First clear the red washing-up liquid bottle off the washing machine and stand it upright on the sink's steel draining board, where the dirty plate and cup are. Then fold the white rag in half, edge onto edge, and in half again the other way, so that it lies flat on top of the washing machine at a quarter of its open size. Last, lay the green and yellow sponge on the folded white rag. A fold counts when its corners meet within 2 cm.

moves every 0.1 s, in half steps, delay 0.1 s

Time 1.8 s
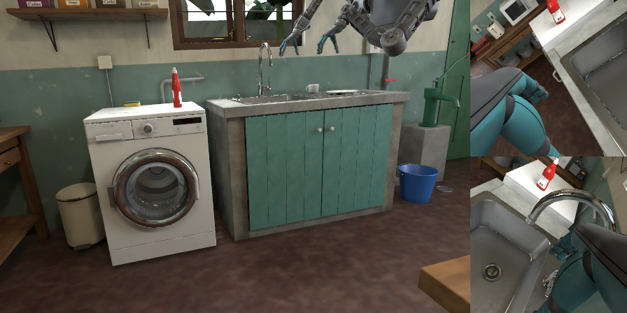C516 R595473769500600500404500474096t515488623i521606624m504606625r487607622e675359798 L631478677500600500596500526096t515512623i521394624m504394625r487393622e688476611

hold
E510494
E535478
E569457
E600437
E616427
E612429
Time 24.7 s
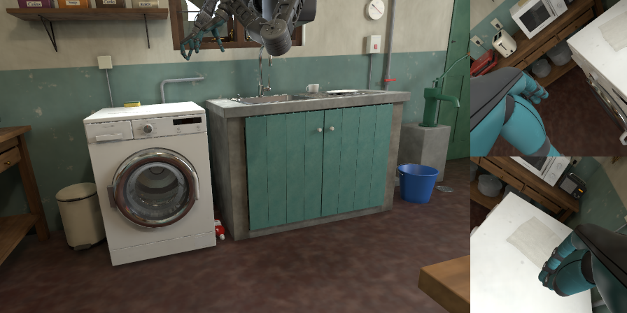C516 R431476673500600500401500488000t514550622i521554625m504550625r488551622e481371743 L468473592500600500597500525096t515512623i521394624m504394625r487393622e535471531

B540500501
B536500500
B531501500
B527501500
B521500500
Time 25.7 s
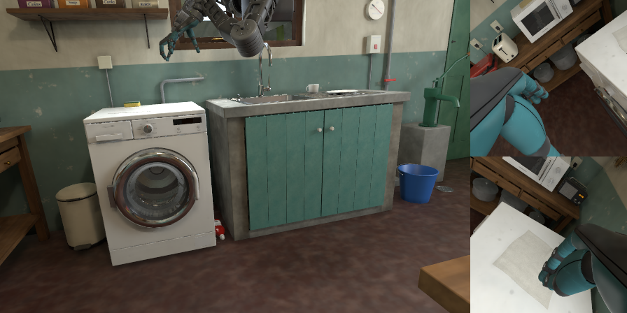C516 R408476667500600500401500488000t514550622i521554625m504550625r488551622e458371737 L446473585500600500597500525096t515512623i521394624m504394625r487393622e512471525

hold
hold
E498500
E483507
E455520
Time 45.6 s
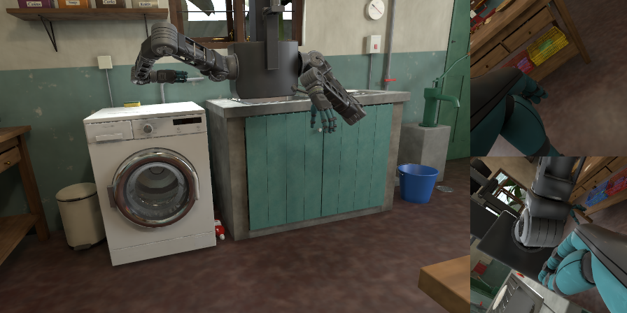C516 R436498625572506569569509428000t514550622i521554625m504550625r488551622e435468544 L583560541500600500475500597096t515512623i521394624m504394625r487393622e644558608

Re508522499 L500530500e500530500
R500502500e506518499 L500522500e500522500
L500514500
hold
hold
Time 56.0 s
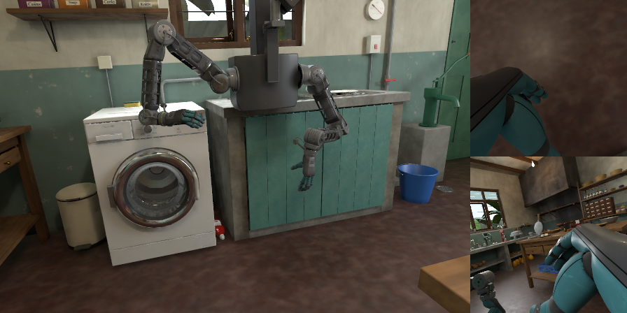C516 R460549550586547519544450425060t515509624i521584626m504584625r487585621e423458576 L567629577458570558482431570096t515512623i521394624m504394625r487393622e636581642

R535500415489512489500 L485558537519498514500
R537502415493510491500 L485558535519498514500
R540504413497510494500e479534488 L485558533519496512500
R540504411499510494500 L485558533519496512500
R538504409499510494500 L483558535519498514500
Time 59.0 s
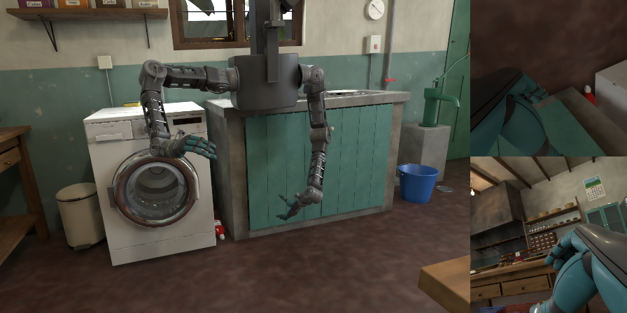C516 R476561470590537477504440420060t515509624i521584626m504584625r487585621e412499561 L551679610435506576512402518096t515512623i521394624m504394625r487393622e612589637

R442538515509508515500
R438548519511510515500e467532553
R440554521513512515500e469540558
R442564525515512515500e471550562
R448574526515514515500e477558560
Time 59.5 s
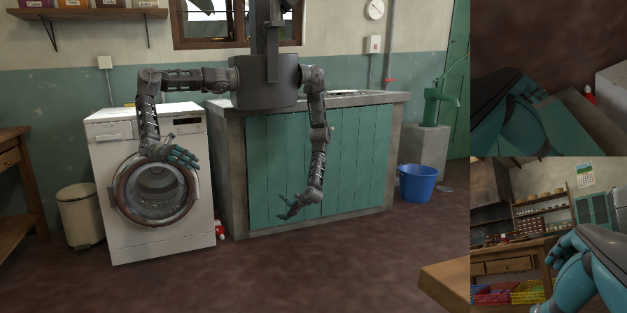C516 R460573474582550474504449414060t515509624i521584626m504584625r487585621e404508575 L551679610435506576512402518096t515512623i521394624m504394625r487393622e612588637

R456584526515516515500e481568559
R466590525517516514500e489576557
R480596522517516514500e497586554
R498600518515518511500e508592547
R511604511515520511500e519598540
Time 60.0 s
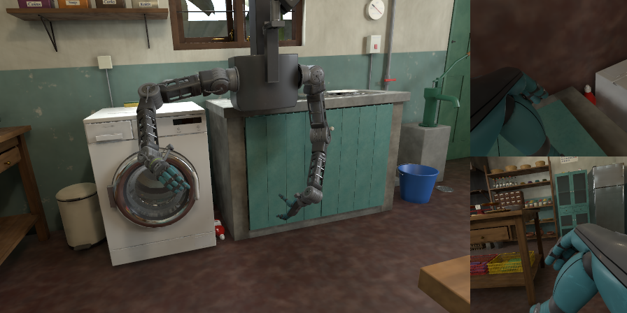C516 R451596481571564471497462408060t515509624i521584626m504584625r487585621e402528589 L551679610435506576512402518096t515512623i521394624m504394625r487393622e612589638

R514600499516524505500e529602533
R506598482518532498500
R489598469523544488500e551604512
R477600460526556480500
R475608462528564472500
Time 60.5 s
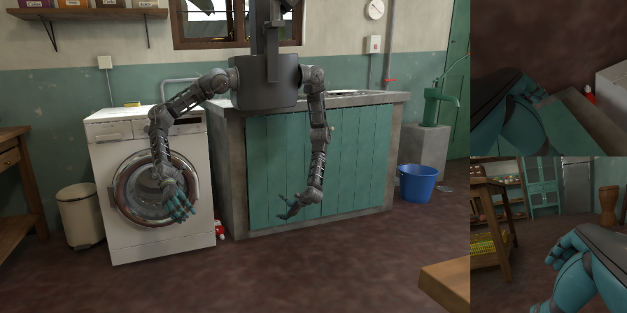C516 R451622477564568463469479407060t515509624i521584626m504584625r487585621e413554593 L551679610435506576512402518096t515512623i521394624m504394625r487393622e612589637

R487614465531564469500
R503614466531562469500e591582472
R521608464528560474500e598570458
R536596461528556480500
R552582460527552484500e607548441
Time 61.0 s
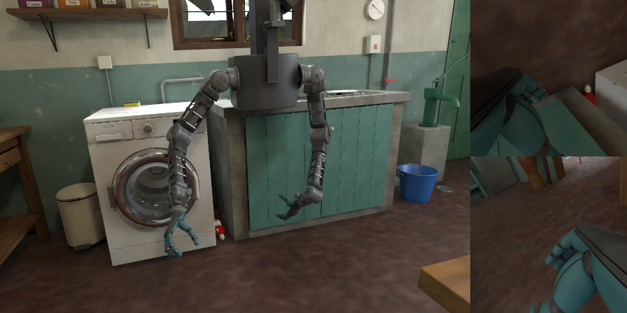C516 R451650467556564447424514436060t515509624i521584626m504584625r487585621e437574585 L551679610435506576512402518096t515512623i521394624m504394625r487393622e612588637

R563568463525548486500e606532437
R575554468523542490500
R585540473523536494500e600506436
R590526478522532496500
R590512480518528498500
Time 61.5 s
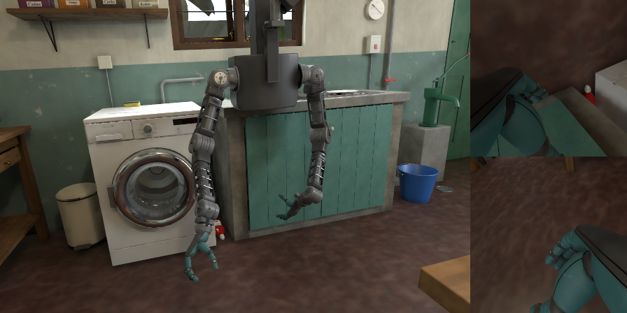C516 R470665458543570443410533473060t515509624i521584626m504584625r487585621e463578568 L551679610435506576512402518096t515512623i521394624m504394625r487393622e612588637

R590504486516524499500
R585496489514520501500
R577490491512516501500
R567486492508512503500
R557484495508510503500
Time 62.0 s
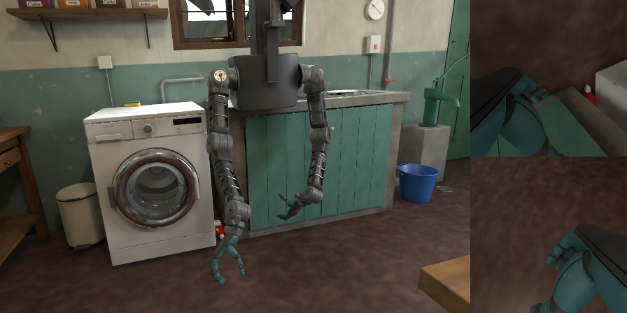C516 R491665455533577445407535494060t515509624i521584626m504584625r487585621e482574558 L551679610435506576512402518096t515512623i521394624m504394625r487393622e612588637

R546484498506508503500
R536488499504508502500
R524492500
R516494499502502500500
hold
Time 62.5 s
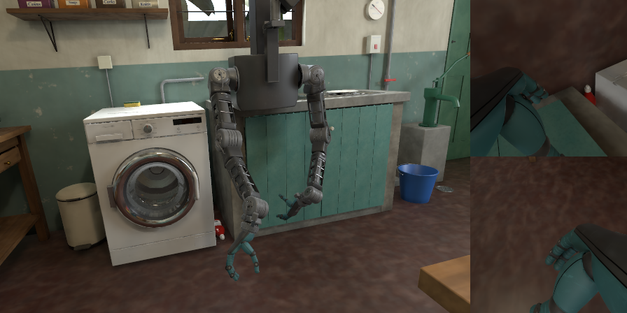C516 R501662454528579446406534501060t515509624i521584626m504584625r487585621e489570554 L551679610435506576512402518096t515512623i521394624m504394625r487393622e612588637

hold
hold
hold
R494526524504500502500t500505500i500496500m500495500r500495500
R490552551510500503500
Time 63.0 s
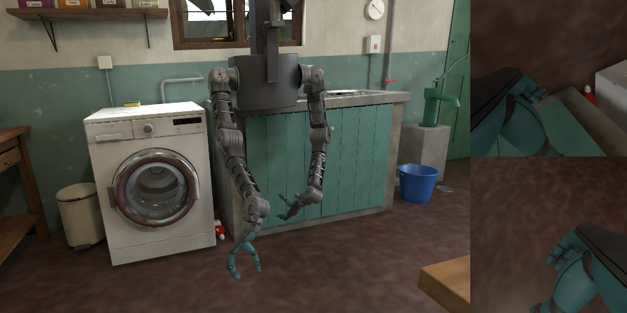C516 R501662454527580446406534502060t515509624i521584626m504584625r487585621e489570555 L551679610435506576512402518096t515512623i521394624m504394625r487393622e612588637

R486568571514500503500t500505500i500495500m500495500r500495500
R485566575514502503500t500504500i500495500m500496500r500496500
R487560575514502503500i500498500m500499500
R490554573512500501500t501514498i500493499m500496499
R488552573512500501500t500504500i500497500m500498500
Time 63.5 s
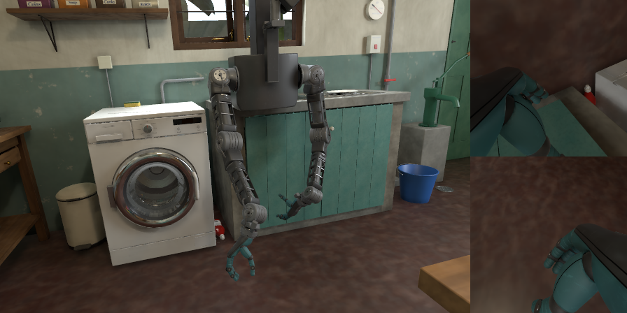C516 R498678472525586456405530506046t515516624i521577626m504578625r488577622e488576562 L551679610435506576512402518096t515512623i521394624m504394625r487393622e612588637

R484554573514502503500t501511498i500492499m500495499
R486552573514502503500t499494501i500503501m500501501
R486550573514500503500
R485548575514500503500i500505500
R483548579514500503500t500497500
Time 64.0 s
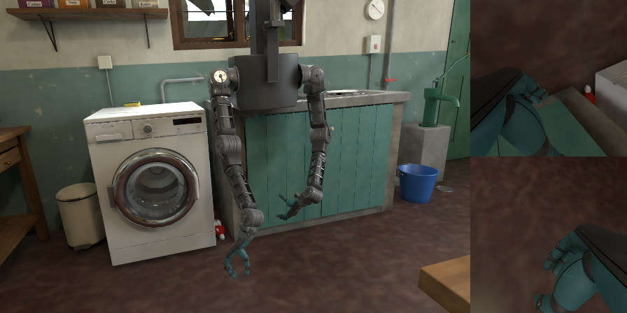C516 R494692492522591466404527510042t515519624i521576626m504576626r488577622e487580570 L551679610435506576512402518096t515512623i521394624m504394625r487393622e612588637

R483544583512502503500e483518535
R483542585512502503500
R483544585514500503500
R487546585514500501500
R489542585514502501500
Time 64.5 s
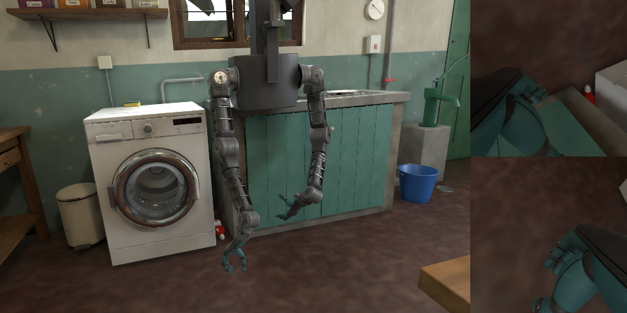C516 R489704514520595477404523514044t515517624i521577625m504576626r488577622e484584578 L551679610435506576512402518096t515512623i521394624m504394625r487393622e612588637

R488536587514502503500
R484534587514500503500
R482536587512500503500
R482532589512502503500
R484528591514502503500
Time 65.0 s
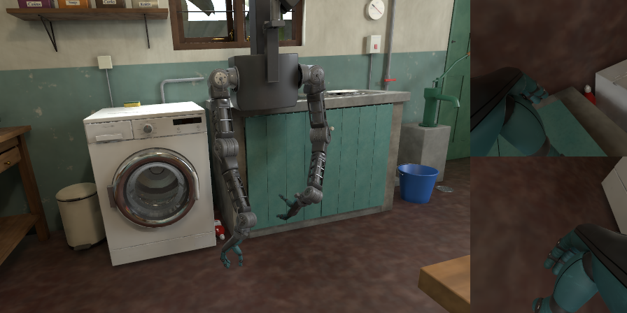C516 R486713537517598487403519517044t515517624i521577625m504576626r488577622e484587586 L551679610435506576512402518096t515512623i521394624m504394625r487393622e612588637

R486526593514500503500
R488526591514500503500
R486522591514502503500
R482516589514502503500
R478516586512500503500
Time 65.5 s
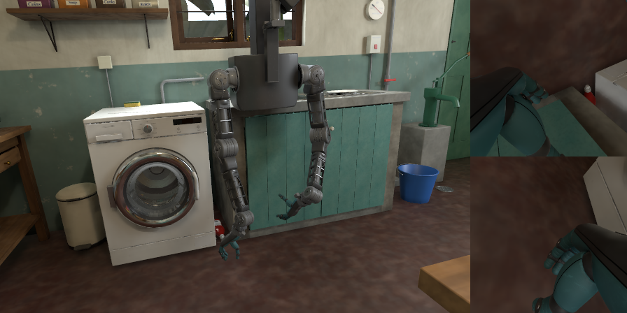C516 R482720561514599499403514520044t515517624i521577625m504576626r488577622e482589595 L551679610435506576512402518096t515512623i521394624m504394625r487393622e612588637

R476516586512500503500
R482514587514502503500
R486510589514502503500
R488510591514500503500
R486508595514500503500
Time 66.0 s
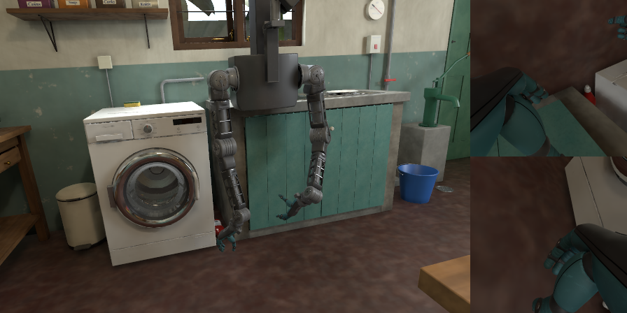C516 R477723584512599510403509523044t515517624i521577625m504576626r488577622e481589603 L551679610435506576512402518096t515512623i521394624m504394625r487393622e612588637

R486504593514500503500
R484500593512502505500
R484498593512502505500
R484500593514502503500
R484500593514500503500
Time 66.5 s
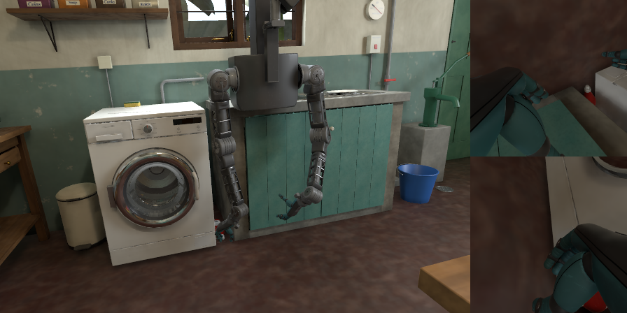C516 R473724609508597521403503524044t515517624i521577625m504576626r488577622e480589612 L551679610435506576512402518096t515512623i521394624m504394625r487393622e612588637

R482498591514500503500
R484494593512500503500
R486490589512502503500
R493492558
R493494534506502503500
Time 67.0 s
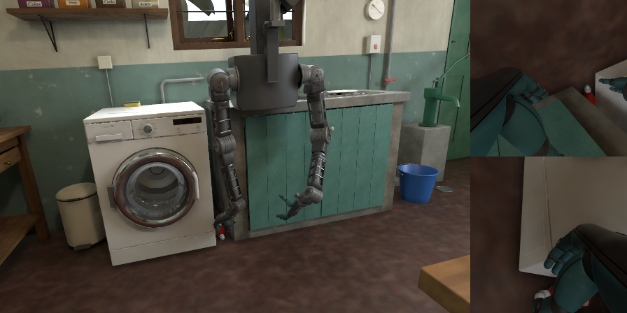C516 R470722629506595531403499524043t515517624i521577625m507574625r487577622e480589619 L551679609435506576512402518096t515512623i521394624m504394625r487393622e612588637

R491496531m498503500
hold
R492498527m497504499
R501498510m496505499
R513498493m495505500
